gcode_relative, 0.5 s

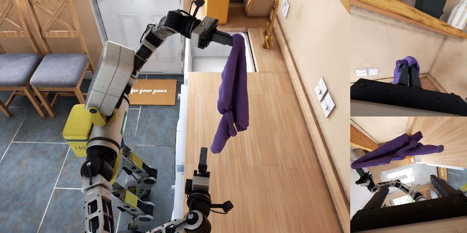R 428 -229 1257, 11 98 -18, -2 -17 -98, 110. L 518 53 1527, 90 -43 -8, -43 -90 0, 5. Base. Camera 387 -644 1998, -6 64 -77, 100 4 -4

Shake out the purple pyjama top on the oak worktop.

T2 G91 G1 X-0.1 Y0.4 Z3.1 A0.0 B0.0 C0.0 S3.0
